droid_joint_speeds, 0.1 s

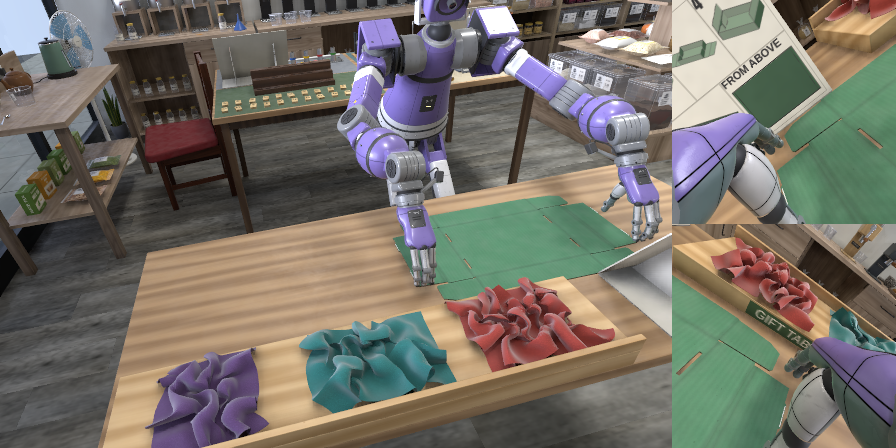R joints 94 26 -48 50 45 -64 15, 717 -252 37, -9 0 -100, 100 0 -9, 96, tips 15 -12 123, 21 106 124, 4 106 125, -12 106 122. L joints 89 32 -46 61 45 -67 17, 696 267 42, -7 0 -100, -100 0 7, 96, tips 15 12 123, 21 -106 124, 3 -106 126, -13 -107 122. Torso joints 380. Base. Camera 1411 -514 658, -82 9 -57, 16 98 -7

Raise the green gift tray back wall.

[-0.10, 0.00, 0.00, 0.03, -0.04, 0.08, 0.04, 0.00, 0.000, 0.000, 0.000, 0.000, 0.000, 0.000, 0.000, 0.000, 0.000, 0.000, 0.000, 0.000, -0.09, 0.00, 0.01, -0.06, -0.01, 0.12, -0.04, 0.00, 0.000, 0.000, 0.000, 0.000, 0.000, 0.000, 0.000, 0.000, 0.000, 0.000, 0.000, 0.000, 0.000, 0.000, 0.000, 0.00]
